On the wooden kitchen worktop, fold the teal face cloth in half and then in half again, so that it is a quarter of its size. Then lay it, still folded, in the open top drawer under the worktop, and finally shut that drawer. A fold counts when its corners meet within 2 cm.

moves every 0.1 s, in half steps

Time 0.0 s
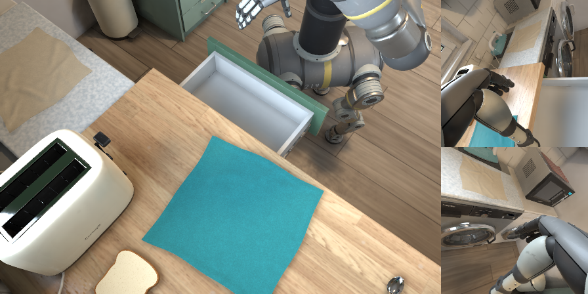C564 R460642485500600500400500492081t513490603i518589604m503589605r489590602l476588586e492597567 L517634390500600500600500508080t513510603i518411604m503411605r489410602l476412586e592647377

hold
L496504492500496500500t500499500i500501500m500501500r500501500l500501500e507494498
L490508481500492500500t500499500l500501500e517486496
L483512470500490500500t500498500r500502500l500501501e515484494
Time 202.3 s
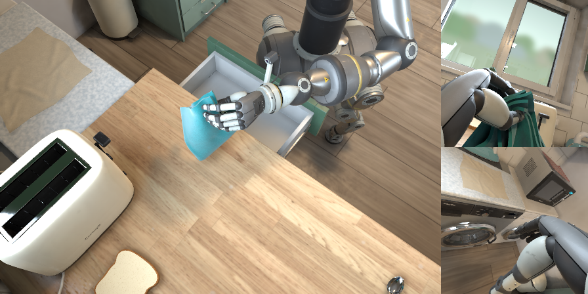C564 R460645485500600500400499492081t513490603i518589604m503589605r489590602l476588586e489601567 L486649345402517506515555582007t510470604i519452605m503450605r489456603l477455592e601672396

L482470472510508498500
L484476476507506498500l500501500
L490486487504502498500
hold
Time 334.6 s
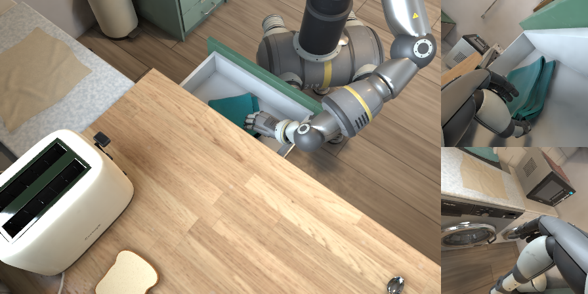C564 R460645485499600500400499492081t513490603i518589604m503589605r489590602l476588586e489601567 L519725374476595521573532440041t512487604i518434605m503433605r490433602l477431592e605661387

L506500492495500496500
L506500492497500495500t501501500i500499500r500499500l500499500
L508500494497500495500
L507502495
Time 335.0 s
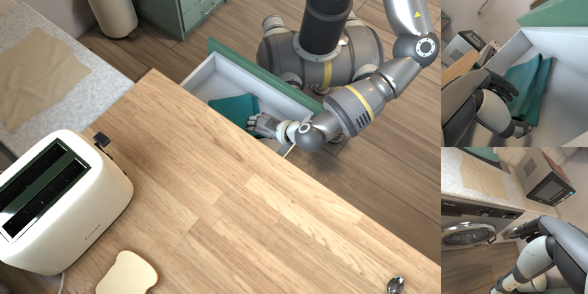C564 R460645485500600500400499492081t513490603i518589604m503589605r489590602l476588586e489601567 L521725372479596518574528439043t513488604i518433605m503433605r490432602l477430592e605659386

Lt500501500
hold
hold
L496490505497506497500t500502500i500498500m500498500r500498500l500498500
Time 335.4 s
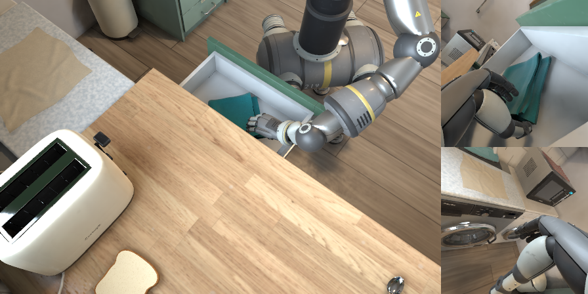C564 R460645485500600500400500492081t513490603i518589604m503589605r489590602l476588586e489601567 L521725372479596517574527439044t513489604i518433605m503433605r490432602l477430592e605659386

L494482510494510495500l500499500
L491482514492512494500t500504500i500496500m500496500r500496500l500497500
L491484514494512492500t500501500i500499500m500499500r500499500l500499500
L488488514495514493500t500504500i500496500m500496500r500496500l500496499
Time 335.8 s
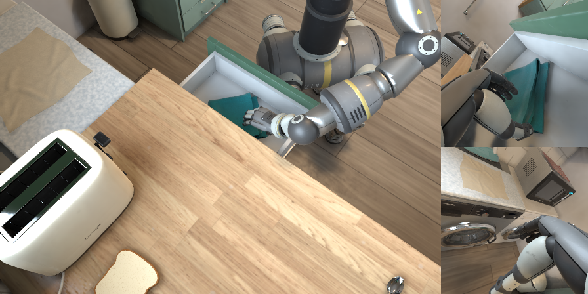C564 R460645485499600500400499492081t513490603i518589604m503589605r489590602l476588586e489601567 L519721375486598514570520431049t513492604i518430605m503430605r490429602l477427592e604655383

L490494515495514493500t500501500i500499500m500499500r500499500l500499500
L487496518494516495500t500504500i500496500m500496500r500496500l501498500
L487498518495518496500t500501500i500499500m500499500r500499500
L487500518495518496500t500504500i500496500m500496500r500496500l500497499
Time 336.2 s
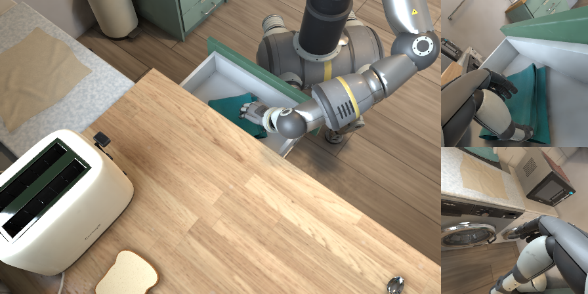C564 R460645485499600500400499492081t513490603i518589604m503589605r489590602l476588586e489601567 L517721378491599512561515422055t513495604i518426605m503427605r490426602l478426592e600653381

L487502518495516496500t500501500i500499500m500499500r500499500l500498499
L485502521495518496500t500504500i500496500m500496500r500496500l499496498
L486502522497518497500t500501500i500499500m500499500r500499500l500499500
L485500521496518499500t500505500i500496500m500496500r500496500l500497499
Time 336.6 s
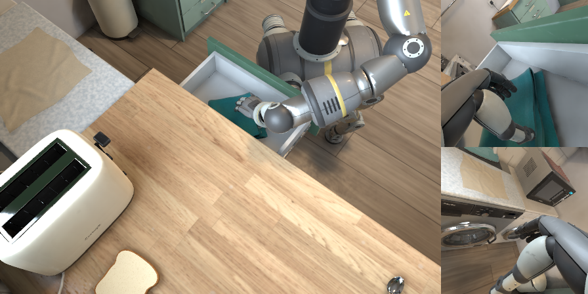C564 R460645485500600500400499492081t513490603i518589604m503589605r489590602l476588586e489601567 L514721383495599510551511415061t512497604i518423605m503424605r489423602l477422590e595652379

L486502522496520499500t500501500i500499500m500499500r500499500l500501500
L486502522497518497500t500504500i500496500m500496500r500496500l500497499e474498494
L488504521498518499500t500501500i500499500m500499500r500499500l500498499e475500495
L488506521498518499500t500505500i500496500m500495500r500496500l500495498
